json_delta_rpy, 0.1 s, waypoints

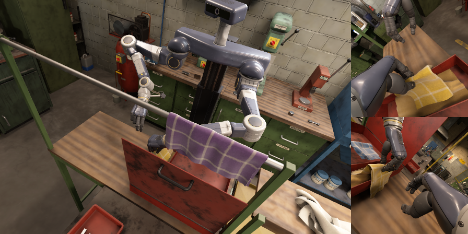R 444 -207 136, 29 10 -95, 90 32 31, 36, tips 15 21 124, 24 72 126, 6 72 125, -10 41 66, -21 39 60. L 507 -71 99, 0 -3 -100, 1 100 -3, 0, tips 14 -37 125, 24 -52 126, 5 -52 126, -10 -43 56, -22 -42 51. Base. Camera 1052 180 873, -71 -24 -66, -44 89 15

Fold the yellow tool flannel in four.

{"right": {"position": {"x": 0.0, "y": -0.3, "z": 0.5}, "rotation": {"roll": 0.0, "pitch": -0.5, "yaw": -0.3}, "grip": 0.37, "thumb": {"thumb_x": 0.2, "thumb_y": -0.1, "thumb_z": 0.0}, "index": {"index_x": 0.0, "index_y": 0.1, "index_z": 0.0}, "middle": {"middle_x": 0.0, "middle_y": -0.4, "middle_z": 0.0}, "ring": {"ring_x": 0.0, "ring_y": 0.1, "ring_z": -0.4}, "little": {"little_x": 0.2, "little_y": 0.2, "little_z": -0.5}}, "left": {"position": {"x": 0.0, "y": 13.6, "z": 27.9}, "rotation": {"roll": -0.3, "pitch": 0.1, "yaw": 0.7}, "thumb": {"thumb_x": 3.3, "thumb_y": -24.4, "thumb_z": -9.2}, "index": {"index_x": -2.9, "index_y": 13.6, "index_z": -5.5}, "middle": {"middle_x": 0.0, "middle_y": 11.2, "middle_z": -6.1}, "ring": {"ring_x": -0.4, "ring_y": 0.5, "ring_z": 0.4}, "little": {"little_x": 0.7, "little_y": 0.8, "little_z": 0.8}}}
